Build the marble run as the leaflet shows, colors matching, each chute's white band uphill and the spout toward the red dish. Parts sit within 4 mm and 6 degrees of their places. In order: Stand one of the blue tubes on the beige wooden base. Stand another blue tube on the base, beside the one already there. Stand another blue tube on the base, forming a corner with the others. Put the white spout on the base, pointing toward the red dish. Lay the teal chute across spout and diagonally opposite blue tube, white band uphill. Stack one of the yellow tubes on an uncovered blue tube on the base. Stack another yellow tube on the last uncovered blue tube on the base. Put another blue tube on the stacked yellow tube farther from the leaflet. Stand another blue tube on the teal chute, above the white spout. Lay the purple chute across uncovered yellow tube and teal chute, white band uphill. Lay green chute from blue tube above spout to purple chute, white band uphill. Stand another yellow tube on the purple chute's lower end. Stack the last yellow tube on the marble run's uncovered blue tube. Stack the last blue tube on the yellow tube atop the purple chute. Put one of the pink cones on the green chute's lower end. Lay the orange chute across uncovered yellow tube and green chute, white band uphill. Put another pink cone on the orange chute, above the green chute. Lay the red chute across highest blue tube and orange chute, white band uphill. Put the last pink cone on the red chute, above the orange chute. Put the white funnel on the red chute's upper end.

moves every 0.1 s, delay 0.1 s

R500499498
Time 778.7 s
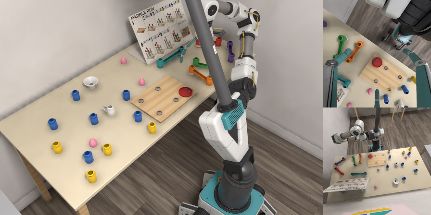C546 R544725544500600500440500420175t500404700i583548700m417548700e606694591

hold
R500499499
Re504502501
R500500499
Re506499500
Re507498500
Re508496500
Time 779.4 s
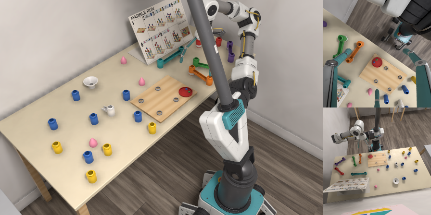C546 R544726544500600500440500420175t500404700i583548700m417548700e607694591

Re508495500
Re509494499
Re510493498
Re511492498
Re511491497
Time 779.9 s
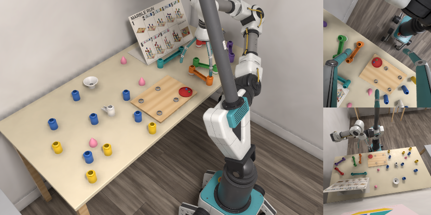C546 R544726544500600500440500420175t500404700i583548700m417548700e609690590

Re512490497
Re512489497
R499500499e513487497
Re514485496
Re513485496
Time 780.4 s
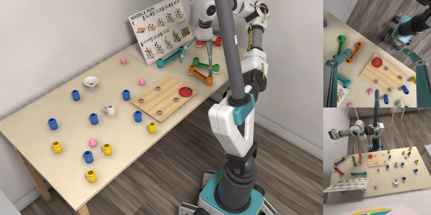C546 R544725544500600500440500420175t500404700i583548700m417548700e613684588

Re513485496
Re512485496
Re512485496
Re510485496
Re511484496
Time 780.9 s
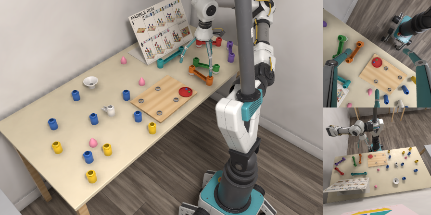C546 R544726544500600500440500420175t500404700i583548700m417548700e618676586

Re510484496
Re510484496
Re509485497
Re509483497
Re509482496
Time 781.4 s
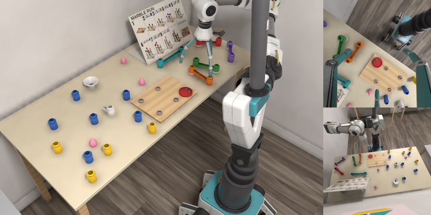C546 R544726544501600500440500420175t500404700i583548700m417548700e620668585

Re508482496
Re508483497
Re508482497
R501498498e507482497
Re507481497
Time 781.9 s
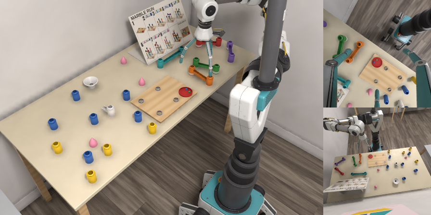C546 R544726544500600500440500420175t500404700i583548700m417548700e623660583

Re506481497
Re505482498
Re505482498
Re504482498
Re504482498
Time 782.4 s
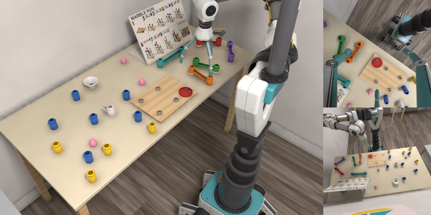C546 R544726544500600500440500420175t500404700i583548700m417548700e623651582

Re504484499
Re503483499
R500498499e503483499
Re502484499
Re503488500
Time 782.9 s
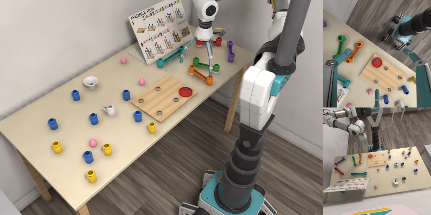C546 R544726544500600500440500420175t500404700i583548700m417548700e623643581

Re502489500
hold
Re502492500
R500498498
Re503494500
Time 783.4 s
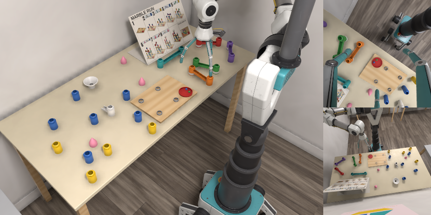C546 R544726544500600500440500420175t500404700i583548700m417548700e622638581

hold
hold
Re503497500
hold
hold
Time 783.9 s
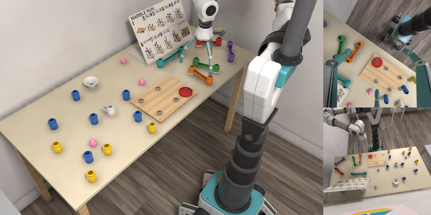C546 R544725544500600500440500420175t500404700i583548700m417548700e622636581

hold
hold
R499499498500499500500
R492501493500494500500t500506500i495497500m505497500
R482505488500488500500t500512500i490494500m510494500
R469510481500479500500t500512500i490494500m510494500
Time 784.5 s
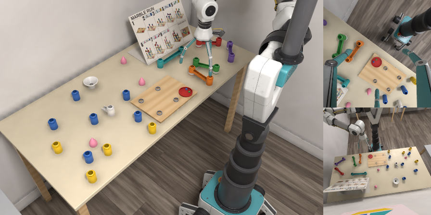C546 R543726543500600500441500419175t500406700i582547700m418547700e621635581

R458513475501472500500t500511500i491495500m509495500
R452516470501467500500t500511500i490495500m510495500
R449516468500465501500t500511500i490495500m510495500e438504491
R449517468500465501500t500511500i491495500m509495500e440505488
R449517468500465501500t500511500i491494500m509494500e441508485
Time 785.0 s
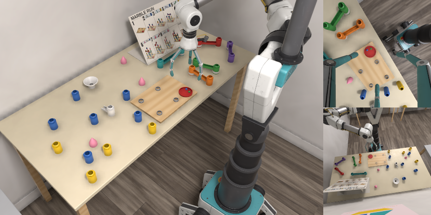C546 R525732533501600500481500402132t500428700i563537700m437537700e598635579

R449517468500465501500t500511500i491494500m509494500e443512483
R449517468500465501500t500511500i490494500m510494500e446513481
R449517469500465501500t500511500i490495500m510495500
R449517469500465501500t500511500i490494500m510494500
R449518468500464501500t500512500i490494500m510494500
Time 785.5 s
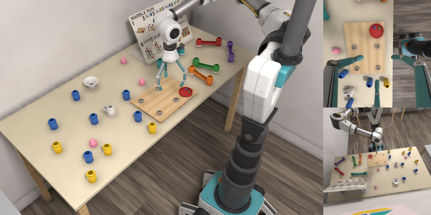C546 R505739521501600500527500404100t500445700i549528700m451528700e572639571

R449518468500464501500t500512500i490494500m510494500
R449518469500465501500t500512500i490494500m510494500
R449517469500465501500t500505500i490495500m510495500
R450518469500465501500t500505500i495497500m505497500
R451519470500466501500
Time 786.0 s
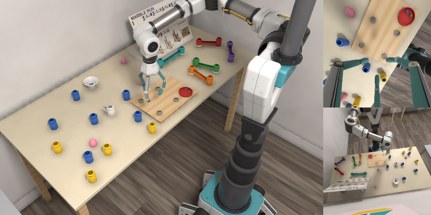C546 R482748507501600500574499433061t500463700i532519700m468519700e552648558

R459521474500471502500t500508498i493496498m507496498
R469523480500479502500t500501500i498499500m502499500
R482521488500488502500
R492517494500494501500
R498510497t500499500i501501500m499501500
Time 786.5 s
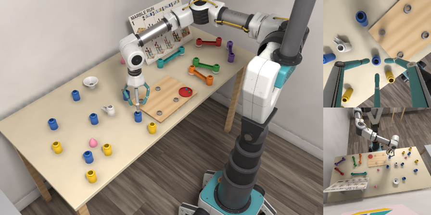C546 R467757499500600500592500462054t500466700i529517700m471517700e539657545

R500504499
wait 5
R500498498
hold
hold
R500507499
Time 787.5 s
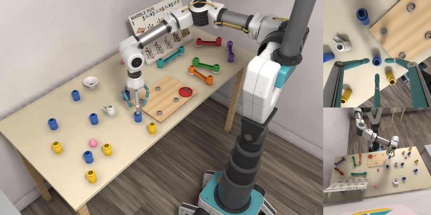C546 R467759499500600500593500463056t500466700i530517700m470517700e539658544

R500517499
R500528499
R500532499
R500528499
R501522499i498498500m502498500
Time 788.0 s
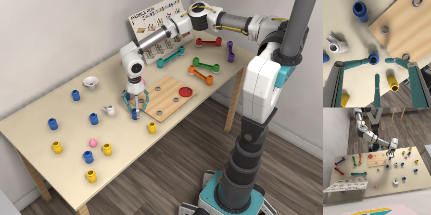C546 R467766499500600500593500463056t500465700i530517700m470517700e538663543

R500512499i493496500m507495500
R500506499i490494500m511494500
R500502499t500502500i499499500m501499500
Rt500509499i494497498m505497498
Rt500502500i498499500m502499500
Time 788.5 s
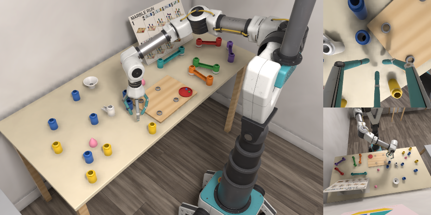C546 R467773499500600500593500463044t500467700i523513700m477513700e538667542

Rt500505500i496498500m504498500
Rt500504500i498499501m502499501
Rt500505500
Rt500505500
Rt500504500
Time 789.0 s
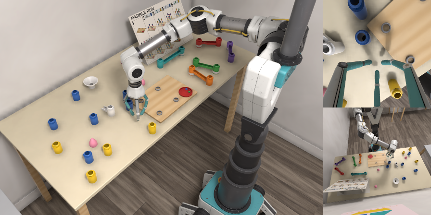C546 R467773499500600500593500463032t500475699i518511699m482510700e538667542

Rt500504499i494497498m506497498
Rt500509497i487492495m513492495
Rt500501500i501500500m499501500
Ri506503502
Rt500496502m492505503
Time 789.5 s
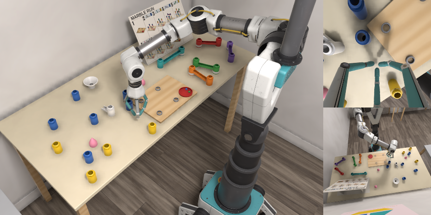C546 R467773499500600500593500463018t500482698i513507698m487507698e538667542

hold
hold
R500490499t500494500i506503500m495503500
R500480500t500488500i510506500m490506500
R496467506501498500500t500487500i511507500m489506500e500480504
R491463514501496500500e500479504
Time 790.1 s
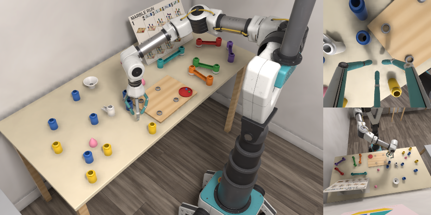C546 R467770499500600500593500463040t500473699i523513699m478513699e538665542

R482469527500494500500
R477480537500493500500
R475490540500493500500
R477495537500493500500
R482497527
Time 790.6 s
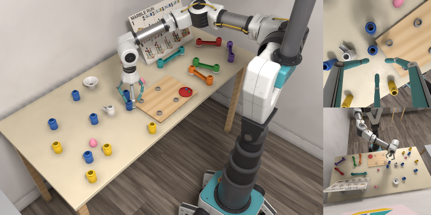C546 R460760510500600500595500470056t500465699i530517699m470517699e538660544

R488498518500497500500
R493499510
R497499505501499500500
R499499502
hold
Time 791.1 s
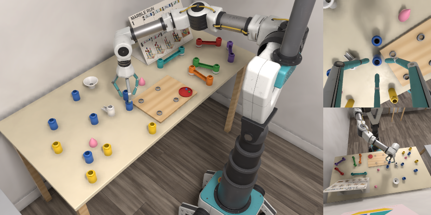C546 R454759518500600500597499475056t500465699i530517699m470517699e537662542

hold
R500508499
R500517500
R500528500
R500531500500500501500
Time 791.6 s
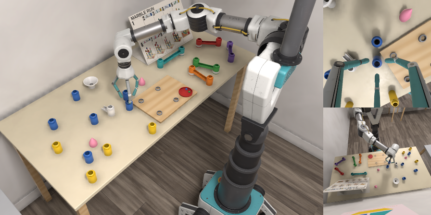C546 R454763519501600500597500475056t500465699i530517699m470517699e537664541

R500528498
R500521498t500503500i498499500m502499500
R500512499t500508500i493496500m507496500
R500506499t500512500i490494500m510494500
Rt500511500i491494500m509495500
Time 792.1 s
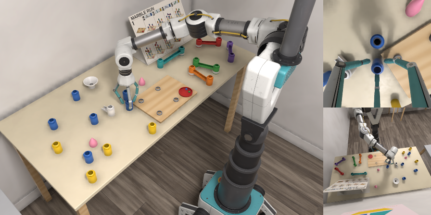C546 R454772519500600500597500475050t500469700i527516699m473516700e536670539

Rt500505499i495497499m506497499
Rt500509497i488493496m513493496
Rt500515495i480489493m520489493
R501499499t500515495m520489492
Ri480489493m519489493
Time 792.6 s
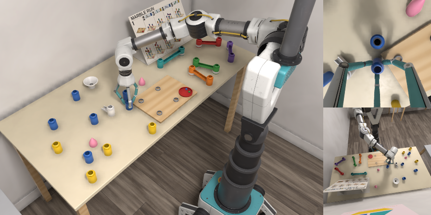C546 R454773519500600500597500475031t500479698i520511699m481511699e536671539

R501493499t500513496i480488493
R501481499
R510470496
R526463490
R544466484
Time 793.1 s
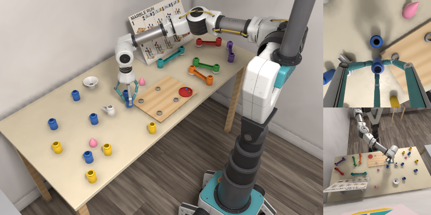C546 R455767519499600500597501475030t500480698i520511699m481510699e537668541

R557473480
R564480478
R567485477e529477530
R564491477
R558499479
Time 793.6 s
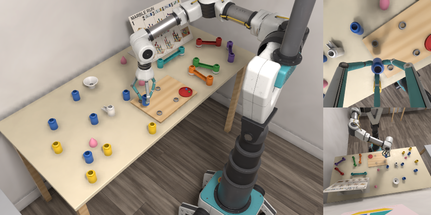C546 R479757511498600501597502475030t500480698i520511699m481510699e549655556

R544507484
R526515491i479488492m519491493
R511517495
R503514497500500498500
R500509498
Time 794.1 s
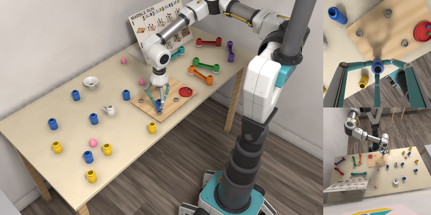C546 R493761507499600500597501475030t500480698i520511699m482511699e555654561

hold
R500501499500500500500
hold
hold
R500502498
R500506498500500499500
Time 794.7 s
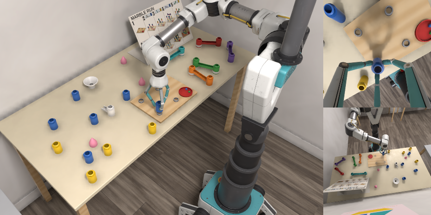C546 R493763506500600500597500475030t500480698i520511699m482511699e554656561

R500509498
R500510499
R500510499
R500508499
R500507499
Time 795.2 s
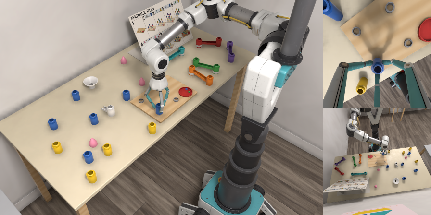C546 R493767506501600500597499475030t500480698i520511699m482511699e553658560

R500506499
R501504499
hold
hold
hold
Rt500506499i489494497m510495497
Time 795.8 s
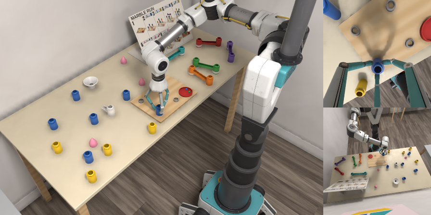C546 R493770506501600500597499475030t500480698i520511699m482511699e553660560

R500498499t500501500i500500501m500500501
Rt500499500i501500500m499501500
R500497499t500499500i501501500m499501500
R500496498t500498499i501501499m499501499
R500492498t500497500i502501500m498501500
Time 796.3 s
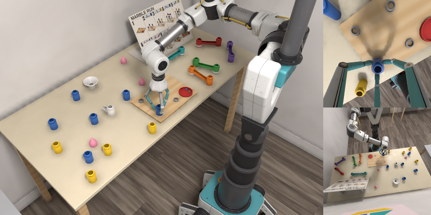C546 R493769506501600500597499475035t500478699i522513699m480512699e553659560

R500478498t500491500i507504500m492504500
R498465500t500491501i507504500m492505500
R483460507t500493501
R465466514t500497501i502501500m497502500
R449479520500500500500e484496486
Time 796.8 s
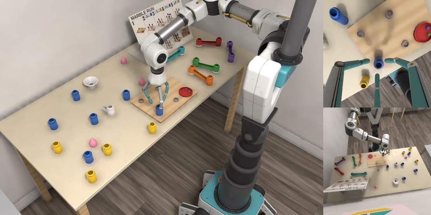C546 R490759508501600500597499475054t500467699i529517699m471517699e554655560

R442491523t500499500
R447498520500500501500
R458500516
R475500510
hold
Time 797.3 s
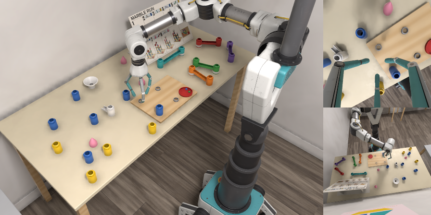C546 R471756515501600499597498475055t500466699i529517699m470517699e546656553

hold
hold
hold
B502502501
B508507503
B516514506
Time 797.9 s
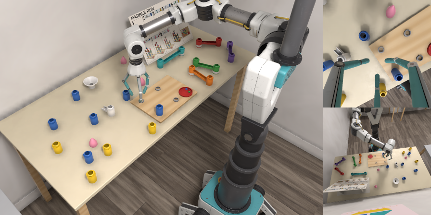C546 R467756517500600500597500475055t500466699i529517699m470517699e545656552

B524521510
R497501496 B532528514
B539534516
B544538518
B547540520
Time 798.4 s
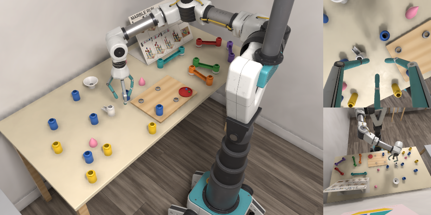C546 R446756510500600500598500479055t500466699i529517699m470517699e521657548

B549542521
B550543521
B550543521
B548541520
B544538518
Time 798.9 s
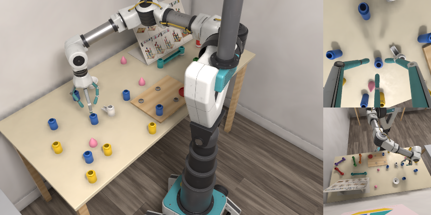C546 R410756497501600500599499486055t500466699i529517699m470517699e478656539

B539534516
B533528514
B525522511
B517515508
B509507504
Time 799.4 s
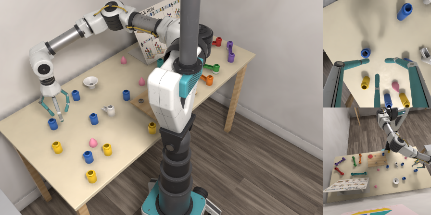C546 R378756483501600500600499492055t500466699i529517699m470517699e448656531

hold
hold
hold
hold
hold
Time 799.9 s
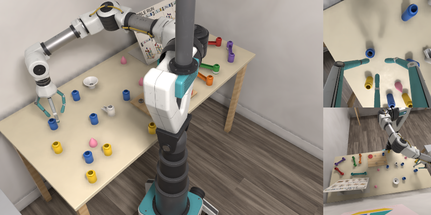C546 R374756482500600500600500493055t500466699i529517699m470517699e444656531

hold
R494501500
R487504504
R480506507500501500500
R477507509500501501500
